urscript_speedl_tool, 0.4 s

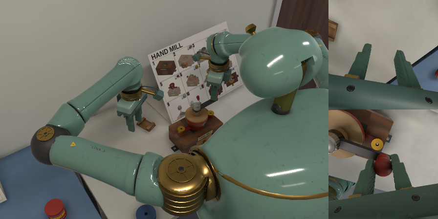R 168 750 869, 0 100 0, 35 0 94, 26. L -112 728 708, 0 100 0, -41 0 -91, 39. Base. Camera 1731, -2 69 73, 100 2 0

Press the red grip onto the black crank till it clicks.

speedl(in_tool([-0.005, 0.000, 0.001, -0.01, 0.00, 0.02]), a=5) # right
rq_move(255) # right
speedl(in_tool([0.000, 0.000, 0.000, 0.00, 0.00, 0.00]), a=5) # left
rq_move(165) # left
set_base([0.000, 0.000, 0.000])
